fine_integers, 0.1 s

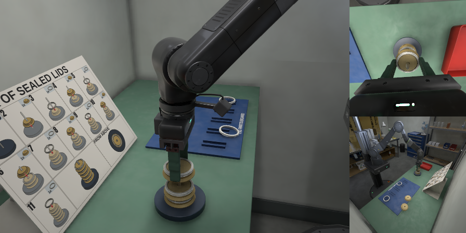R 554 326 865, 1 1 -100, -9 100 1, 62. Base. Camera 386 800 1226, 31 -84 -44, -94 -33 -4
55363,32649,86543,-1406,31319,108,6193,0,0,0

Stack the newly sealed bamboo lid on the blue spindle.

55389,32660,85939,-1411,31321,142,5207,0,-10,1
